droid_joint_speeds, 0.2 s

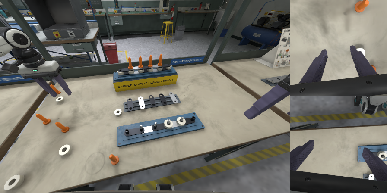R joints 110 84 -79 120 -72 115 -140, 315 -389 198, 0 0 -100, 0 100 0, 128. L joints 97 60 -92 74 92 -95 26, 515 443 90, 0 -1 -100, -20 98 -1, 60. Torso joints 329. Base. Camera 150 0 448, 69 0 -72, 0 -100 0

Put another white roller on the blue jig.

[0.00, 0.00, 0.00, 0.00, 0.00, 0.00, 0.00, 0.00, -0.08, -0.13, 0.05, -0.83, -0.09, 0.02, -0.70, 0.53, 0.000, 0.000, 0.000, 0.00]
